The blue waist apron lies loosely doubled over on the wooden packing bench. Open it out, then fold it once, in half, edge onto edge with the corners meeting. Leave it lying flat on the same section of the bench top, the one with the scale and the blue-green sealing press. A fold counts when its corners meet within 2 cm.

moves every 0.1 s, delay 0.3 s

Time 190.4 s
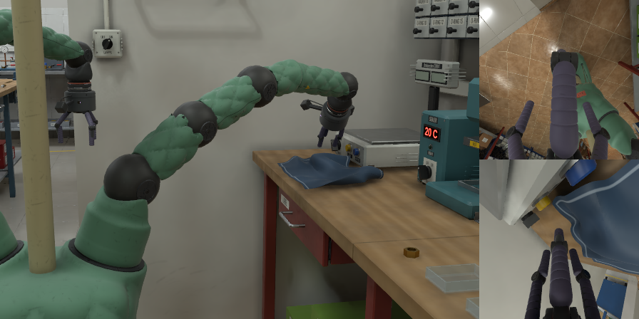C512 R567575697496575566504566425047e507525595 L390574655500600500598500519102e350496578

R488474493495525501506
R489475493495525501500
R489475493495525502506
R489475493495525502500
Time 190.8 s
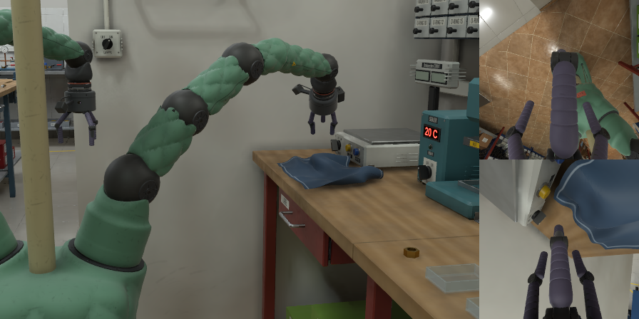C512 R564567696513579560483562423059e500513591 L390574655500600500598500519102e350496578

R488475493495525503506
R488476493495525503500
R490479494496521502500
R494486495497514501500
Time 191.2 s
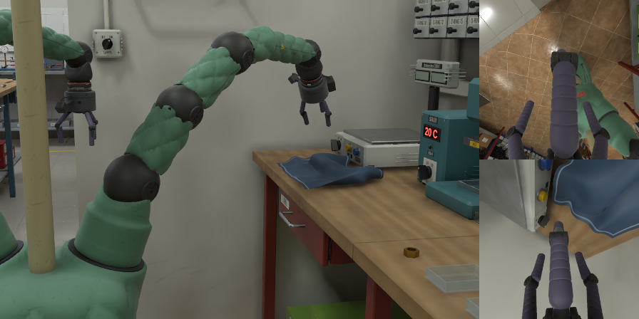C512 R560559694527582550461557428072e494509590 L390574655500600500598500519102e350496578

hold
hold
hold
hold
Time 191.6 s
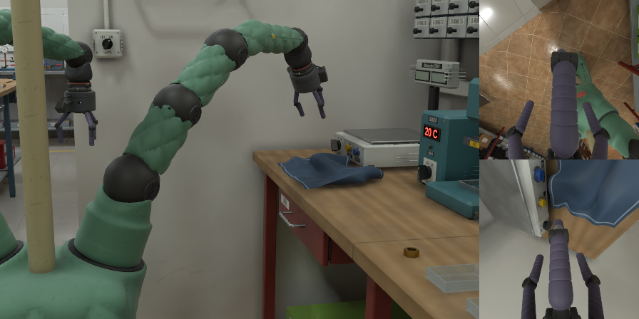C512 R558555692534585541447553434072e492508592 L390574655500600500598500519102e350496578

R498506499501506500497
R497514500501513500493
R497522500500518500500
R497524500500520500490
R497524500500520500500
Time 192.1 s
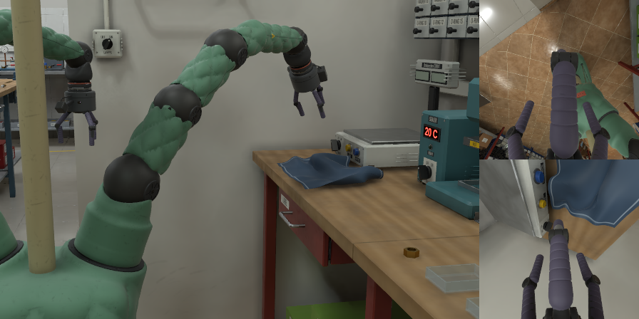C512 R558555692535585540445553436072e492508593 L390574655500600500598500519102e350496578

R496524500500521500496e499507515
R497524500500521500500
R497524500500521500497
R497524499500521500500
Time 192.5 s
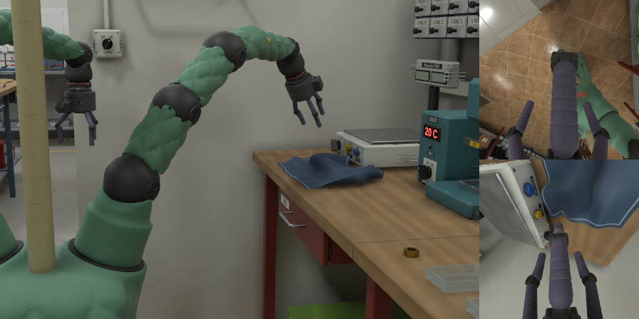C512 R557564693542585532432553449059e491510596 L390574655500600500598500519102e350496578

R497522499500519499500
R497516499500514499500
hold
hold
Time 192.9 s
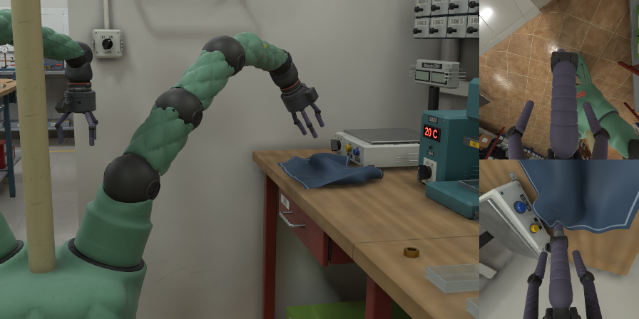C512 R557572693548585521422553467054e490513601 L390574655500600500598500519102e350496578

hold
hold
hold
R495510497502501496500
